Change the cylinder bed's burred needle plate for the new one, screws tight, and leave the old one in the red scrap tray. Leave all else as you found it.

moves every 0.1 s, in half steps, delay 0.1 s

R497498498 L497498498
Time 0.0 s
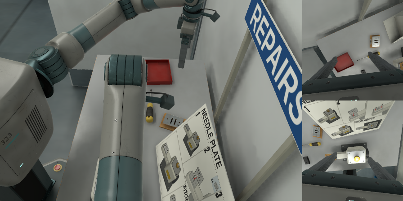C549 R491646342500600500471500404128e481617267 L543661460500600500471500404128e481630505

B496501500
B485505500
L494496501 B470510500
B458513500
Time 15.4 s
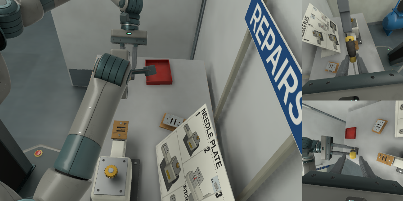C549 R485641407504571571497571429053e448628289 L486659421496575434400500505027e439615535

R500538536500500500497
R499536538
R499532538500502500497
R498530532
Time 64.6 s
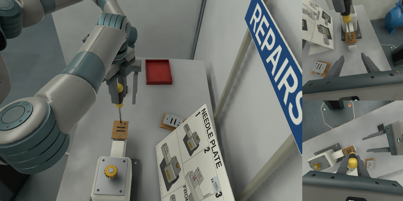C549 R480655394500600501555500584029e452587313 L481687416497574433400500505070e440622533

R498498499500486500500
R497500498501486498500
R497498498501486498500
R497498498501486498500
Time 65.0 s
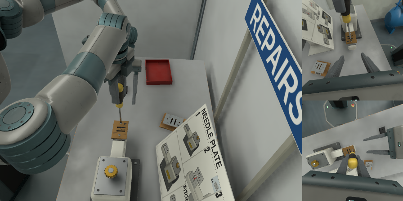C549 R480655394500600501547500588029e452587313 L481688416497574433400500505070e440622533

R498498499500486500500
R498500499500484500500
R498498499500484500500
R496498499499486497500
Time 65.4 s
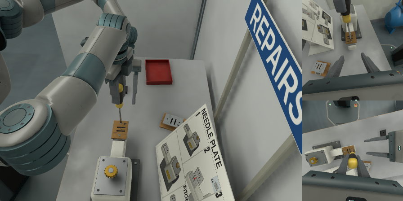C549 R480655394499600501539499592029e452588312 L481688416497574433400500505070e440623533

R496498499499486497500
R498498499500486500500
R498498499500486500500
R498500499500486500500
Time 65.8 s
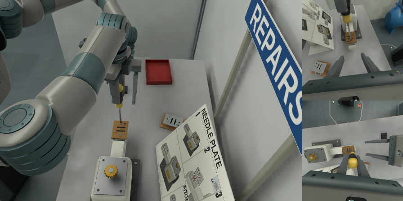C549 R480655394500600501530500595029e452588313 L481687416497574433400500505070e440623533

R497498498501484498500
R497498498501486498500
R498498499500486500500
R498498499500486500500
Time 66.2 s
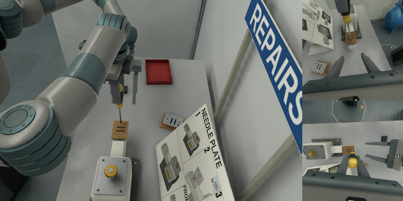C549 R480655394500600501522499598029e453589312 L481687416497574433400500505070e440622533

R498500499500486500500
R497498498501486498500
R497498498501484498500
R497498498501484498500
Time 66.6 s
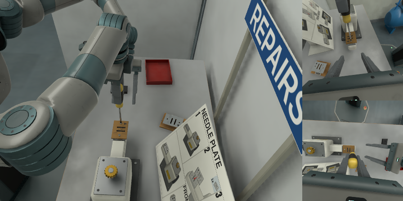C549 R480655394500600501514500599029e453589313 L481687416497574433400500505070e440622533

R498500499500486500500
R498498499500486500500
R498498499500486500500
R498498499500486500500
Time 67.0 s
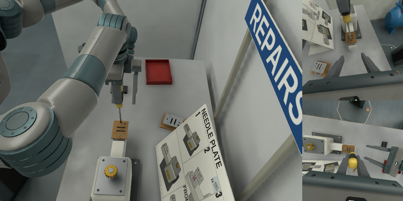C549 R480655394499600501505499600029e453590312 L481687416497574433400500505070e440622533

R498498499500486500500
R497498498501486498500
R496498499499486497500
R497500498501486498500
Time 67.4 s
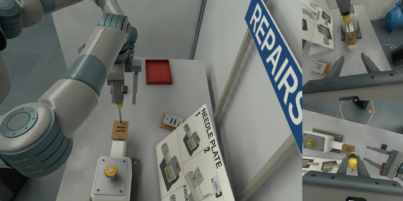C549 R480655394499600501496499600029e453590312 L481688416497574433400500505070e440622533

R498498499500484500500
R498498499500484500500
R498498499500486500500
R498500499500486500500
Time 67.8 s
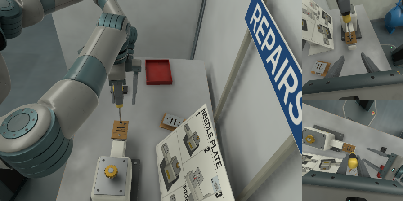C549 R480655393499600501487499599029e453590312 L481688416497574433400500505070e440622533

R498498499500486500500
R497498498501486498500
R497498498501486498500
R497498498501486498500
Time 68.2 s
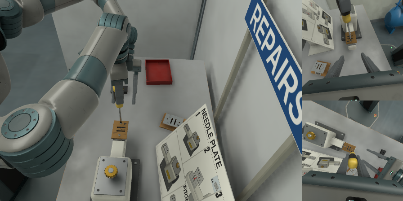C549 R480655394499600501479499598029e453591313 L481688416497574433400500505070e440622533

R498498499500484500500
R497500501498484499500
R497498501498486499500
R498500499500486500500
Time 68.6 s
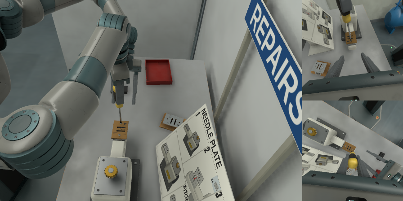C549 R480655393499600501470499595029e453591313 L481687416497574433400500505070e440622533

R497498498501486498500
R497498498501486498500
R497500498501486498500
R498498499500486500500
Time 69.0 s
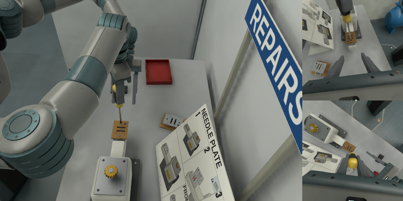C549 R480655394500600500462499593029e453592313 L481688416497574433400500505070e440623533

R498498499500484500500
R498498499500484500500
R498500499500486500500
R498498499500486500500
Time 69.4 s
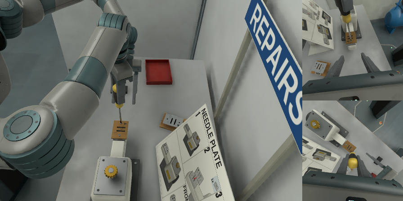C549 R480655394499600500455499589029e453592313 L481688416497574433400500505070e440623533

R497498498501486498500
R497498498501486498500
R497498498501486498500
R498498499500486500500
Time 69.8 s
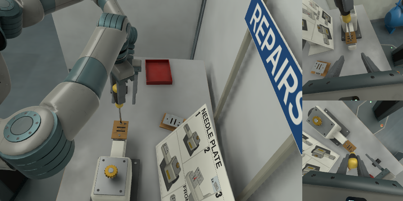C549 R480655393499600501447499585029e453592312 L481688416497574433400500505070e440623533

R498498499500486500500
R498498499500484500500
R497498501498484499500
R498498499500486500500
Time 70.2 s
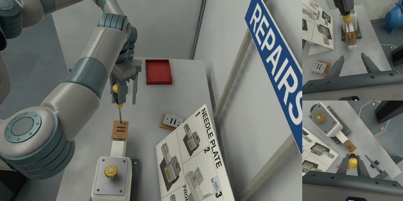C549 R480655393499600500439499580029e453593313 L481688416497574433400500505070e440622533

R495498497501486498500
R495498497501486498500
R495498497501486498500
R498498499500486500500
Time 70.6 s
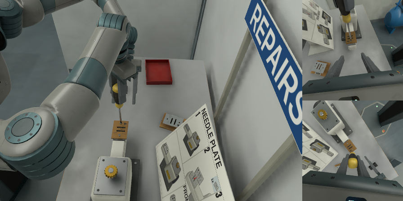C549 R480655393500600501433499574029e453593312 L481688416497574433400500505070e440622533

R500498500499486502500
R498500499500486500500
R497500501498484499500
hold
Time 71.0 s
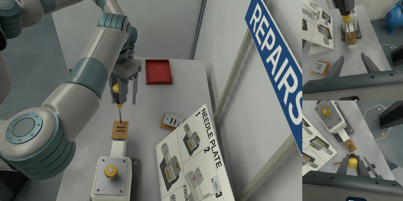C549 R480655393499600500427499568029e454593313 L481688416497574433400500505070e440622533

R498500499500492500500
hold
hold
hold
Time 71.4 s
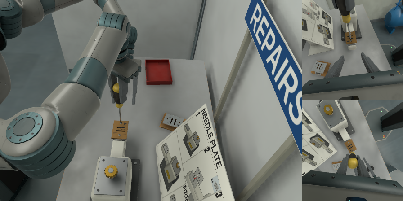C549 R480655394499600500423499564029e454594313 L481687416497574433400500505070e440622533

hold
hold
R497502498
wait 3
R498502499
hold
hold
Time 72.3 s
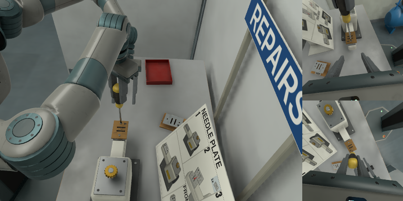C549 R480655393499600500423499564029e454594313 L481687416497574433400500505070e440623533

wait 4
R497504498
hold
R498506499
R498506499500498500500
R498506499500486500500
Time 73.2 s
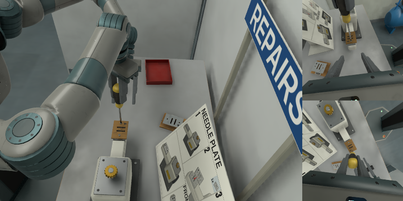C549 R480655393499600500423499564029e454594313 L481687416497574433400500505070e440623533

R498506499500470500500
R495506497501460498500
R495506497501456498500
R498506499500454500500
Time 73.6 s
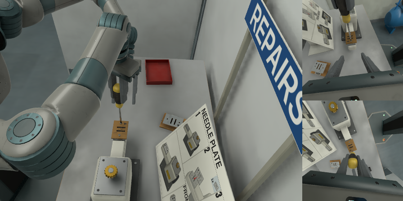C549 R480655393499600500415499552029e454594313 L481687416497574433400500505070e440623533

R498506499500454500500
R498506499500454500500
R498506499500454500500
R498506499500454500500
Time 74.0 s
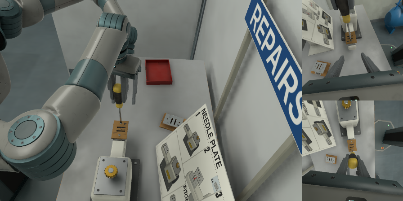C549 R480655393499600500404500528029e454595313 L481687416497574433400500505070e440623533

R498506499500454500500
R498506499500454500500
R498506499500454500500
R498506499500454500500
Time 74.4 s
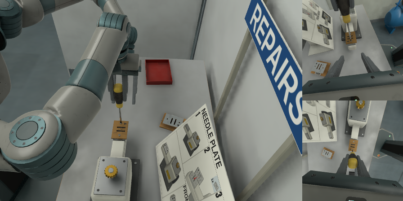C549 R480655394499600500400499501029e454596313 L481687416497574433400500505070e440623533

R495506497501454498500
R495506497501454498500
R498506499500454500500
R497506498500454500500
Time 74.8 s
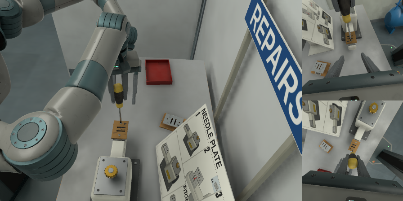C549 R480655393500600500403500474029e454597313 L481687416497574433400500505070e440623533

R497506498500454500500
R498506499500454500500
R497506498500454500500
R498506496500454500500
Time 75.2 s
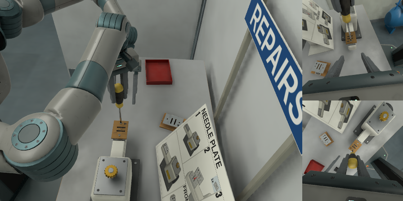C549 R480655394500600500414500449029e454598313 L481687416497574433400500505070e440623533

R498506499500454500500
R498506496500454500500
R499506497500454500500
R499506497500454500500
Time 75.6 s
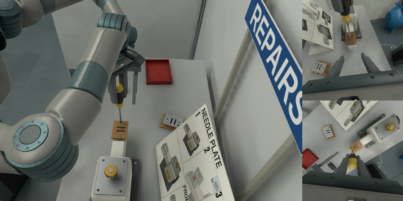C549 R480655394500600500431500428029e454598313 L481687416497574433400500505070e440623533

R499506497500454500500
R497506501498454499500
R497506501498454499500
R497506501498454499500
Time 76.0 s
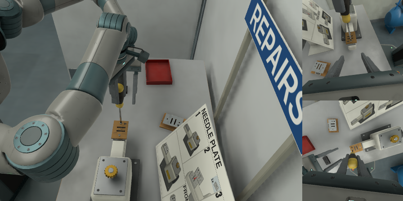C549 R480655394500600500453500412029e454599313 L481687416497574433400500505070e440623533

R498506499500454500500
R497506498500454500500
R495506497501454498500
R495506497501454498500
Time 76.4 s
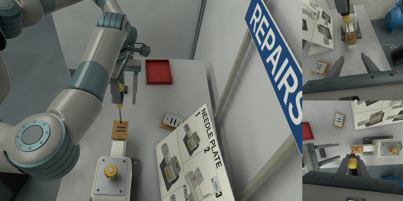C549 R480655394500600499479499402029e455599314 L481687416497574433400500505070e440623533

R497506498500454500500
R498506496500454500500
R498506496500454500500
R498506496500454500500
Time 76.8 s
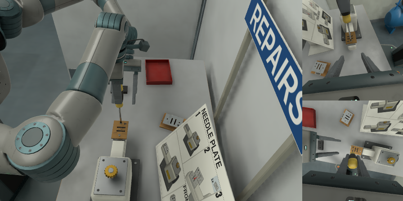C549 R480655394501600500506500400029e455600314 L481687416497574433400500505070e440623533

R498506496500454500500
R498506496500454500500
R498506496500454500500
R498506496500454500500
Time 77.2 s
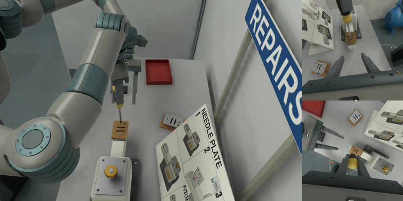C549 R480655394501600500529500404029e455601313 L481687416497574433400500505070e440623533

R496506499498454499500
R496506499498454499500
R499504502497458501500
R500498500
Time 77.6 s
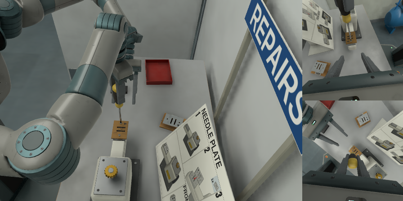C549 R480655394501600500557499418029e455601313 L481687416497574433400500505070e440623533

R497494498500492500500
R498494499500504500500
R495494497501508498500
R498494499500508500500
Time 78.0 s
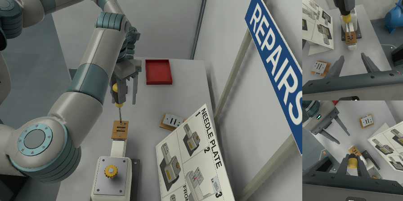C549 R480655394501600500565499424029e455601314 L481688416497574433400500505070e440623533

R498494499
R498492499
hold
R497494498
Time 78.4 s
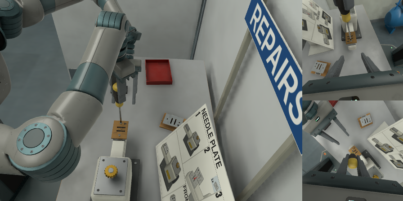C549 R480654394501600500562499422029e455600314 L481687416497574433400500505070e440622533

hold
hold
hold
R498496499500502500500
R497492498500504500500
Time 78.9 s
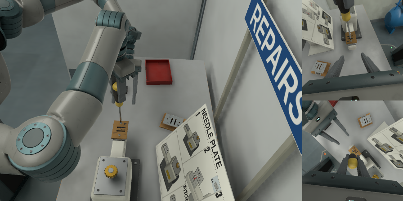C549 R480653394501600500562499421029e455600314 L481687416497574433400500505070e440622533

R497488498500510500500
R498486499500516500500
R498488496500522500500
R494490491501526498500
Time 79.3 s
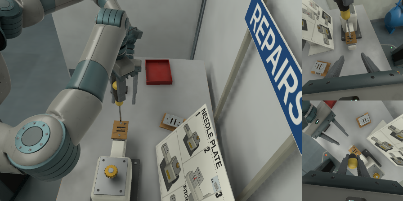C549 R480652394500600500557499418029e455599314 L481687416497574433400500505070e440622533

R494494487501532498500
R499496487500534500500
R498498484502536501500
R498498484502538501500
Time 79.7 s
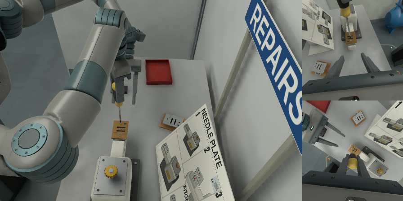C549 R480651392501600500540500408029e454598312 L481687416497574433400500505070e440622533

R497500486500538500500
R496500485500538500500
R496500485500538500500
R497498486500538500500
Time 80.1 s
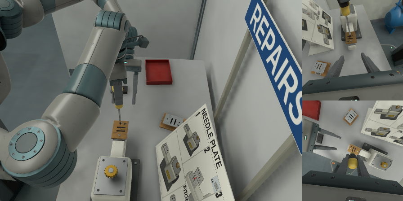C549 R480651390500600500518500402029e454598310 L481687416497574433400500505070e440622533

R497496486500538500500
R498496484500538500500
R497498483500538500500
R495498482500538500500
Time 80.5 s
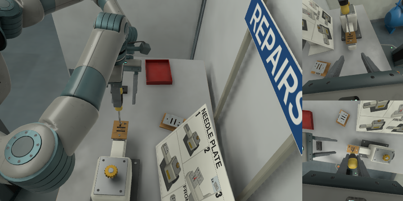C549 R480651387500600500495500400029e453598308 L481688416497574433400500505070e440622533

R495498482500536500500
R497498483500536500500
R498500482502538501500
R497500483500538500500e496494485
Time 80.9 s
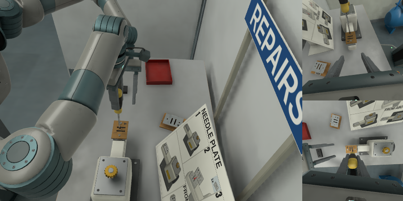C549 R480651384500600500473500404029e453597305 L481687416497574433400500505070e440622533

R497498483500538500500
R496496481501538498500
R495496482501538498500
R498498484500536500500
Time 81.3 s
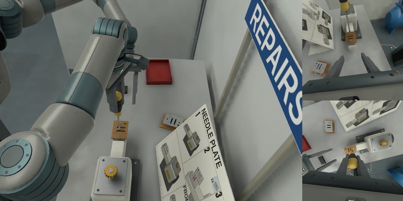C549 R480652382500600500452500412029e452596302 L481688416497574433400500505070e440622533

R496500488500534500500
R496502492500532500500
R495504497500528500500
R497504498500524500500
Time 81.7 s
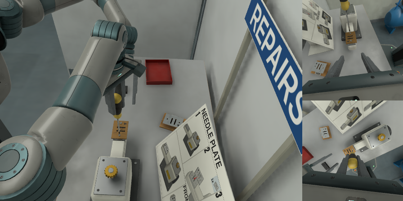C549 R480652380500600500435500424029e451596300 L481688416497574433400500505070e440622533

R497502498500516500500
R498500499500510500500
hold
hold
